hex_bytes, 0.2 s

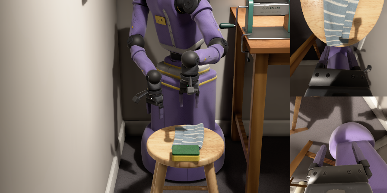R 16 900 1905, 0 100 1, -66 0 75, 68. L 143 722 1604, -2 100 1, -98 -2 18, 46. Camera 1302, -1 39 92, 100 3 0

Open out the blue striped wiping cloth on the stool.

8018018D48008008000008007FC8DA80080080052D
